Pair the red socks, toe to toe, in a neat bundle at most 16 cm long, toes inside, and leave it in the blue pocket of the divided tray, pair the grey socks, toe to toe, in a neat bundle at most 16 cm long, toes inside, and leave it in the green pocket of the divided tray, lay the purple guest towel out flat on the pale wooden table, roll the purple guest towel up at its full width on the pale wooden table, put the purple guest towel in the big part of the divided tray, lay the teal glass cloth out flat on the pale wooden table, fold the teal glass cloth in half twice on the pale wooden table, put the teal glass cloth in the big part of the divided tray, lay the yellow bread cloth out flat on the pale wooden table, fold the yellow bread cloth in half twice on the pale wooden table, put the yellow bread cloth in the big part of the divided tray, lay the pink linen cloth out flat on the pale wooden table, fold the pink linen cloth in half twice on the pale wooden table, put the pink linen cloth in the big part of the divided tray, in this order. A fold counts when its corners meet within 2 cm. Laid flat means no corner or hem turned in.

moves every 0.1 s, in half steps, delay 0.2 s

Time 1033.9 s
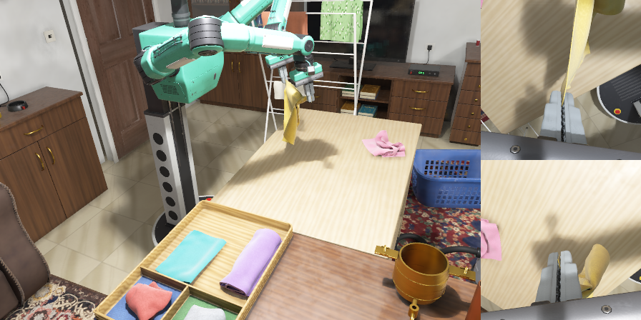C530 R555632586519598506408520467002e467557538 L535633645519598506408520468002e546535720

R519496539498470502500 L463498510498470502500
R515496540498470502500 L467498509498470502500
R512496538498470502500 L466498505498470502500
R512498538498470502500e529510529 L466500503498472502500
R513500540498472500500 L468500503498472502500
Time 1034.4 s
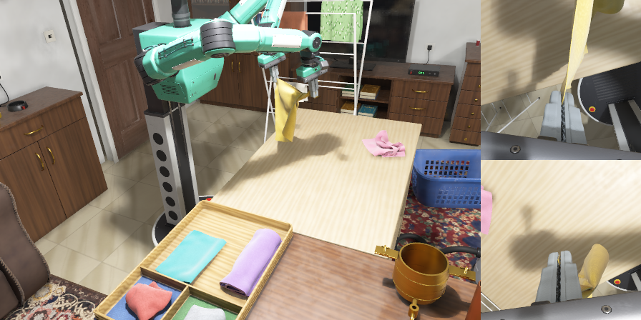C530 R560632596514599509419517444002e475560544 L526633647515598509418517445002e543532718

R513500542498472500500 L468500503498470502500
R514500544498470500500 L467498501498470502500
R512498545500470500500 L469498498498470502500e490486480
R510500547500472500500 L470496494498472502500
R508500545498472500500 L470496492498472500500
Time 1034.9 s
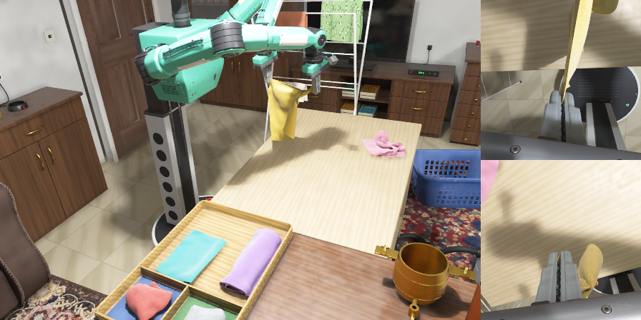C530 R565632607510599511436515424002e482563552 L518633648511599511435515425002e541529714

R504500538498476500500 L474498493498476500500
R504498528500482500500 L481498496500482500500
L487498497
hold
L498498498
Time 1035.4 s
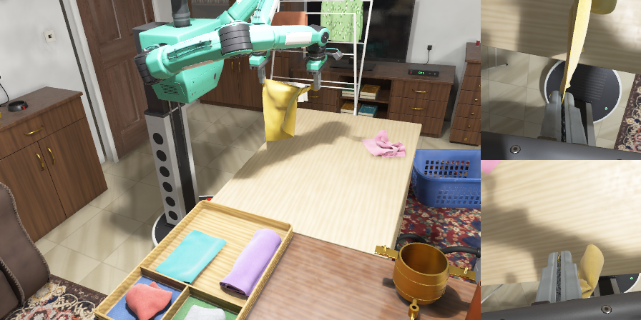C530 R567633616507599512453514413002e487565558 L512633646508599512452514413002e538526710

hold
hold
hold
hold
hold
